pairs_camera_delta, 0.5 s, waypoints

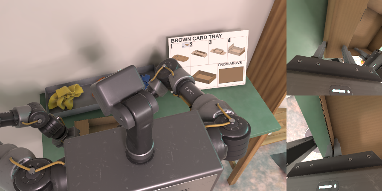R -112 277 1283, -23 63 75, -16 -78 60, 2. L -293 227 1256, 36 52 77, 92 -35 -19, 51. Base. Camera 1203, -2 -61 -79

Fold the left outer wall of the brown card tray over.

R: position x=-1 y=+2 z=+2 rotation rx=-0.2 ry=-0.5 rz=+0.1 grip=-2 | L: position x=+0 y=+10 z=+13 rotation rx=-0.9 ry=-4.5 rz=+3.5 grip=-8 | base forward=+0 left=+0 turn_left=+0.0
